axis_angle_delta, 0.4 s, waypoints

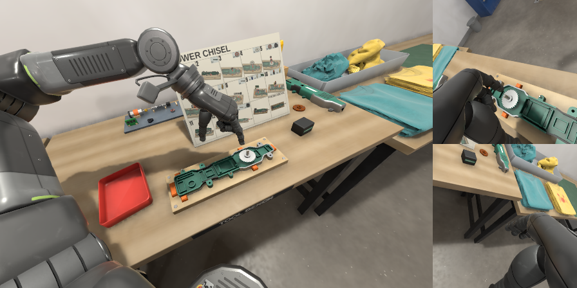R 332 -337 203, 0 0 -100, 97 26 0, 96, tips 15 -12 123, 21 106 124, 4 106 125, -13 107 122, -28 104 102. L 408 180 118, 0 0 -100, -27 96 0, 62, tips 15 6 125, 15 -98 126, 6 -43 75, -10 -40 66, -21 -39 59. Base. Head 29 35. Camera 169 41 380, 59 39 -71, 47 -88 -10

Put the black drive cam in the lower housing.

right position: -0.1 0.1 0.1; rotation: -0.88 -0.47 -0.09 0.1
left position: -3.9 7.1 0.7; rotation: 0.02 0.00 1.00 16.0; gripper: 3.6; thumb: 0.0 -1.9 -1.5; index: 0.0 1.9 -1.7; middle: 0.0 0.0 0.0; ring: 0.0 0.0 0.0; little: 0.0 0.0 0.0
base: 0.0 0.0 0.0
